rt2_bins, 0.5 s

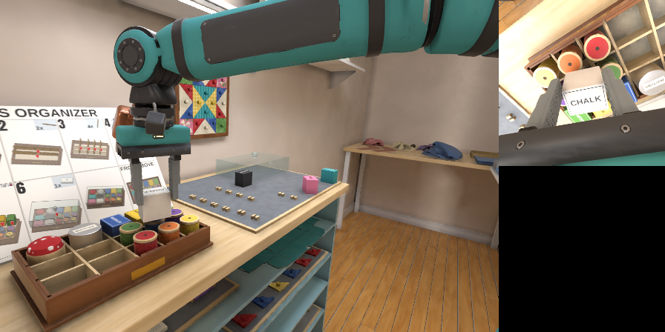R 642 -25 976, 0 -1 -100, 63 78 0, 49. Camera 365 355 1136, 27 -94 -22, -96 -28 4

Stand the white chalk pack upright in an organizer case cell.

0 130 180 113 128 127 171 153
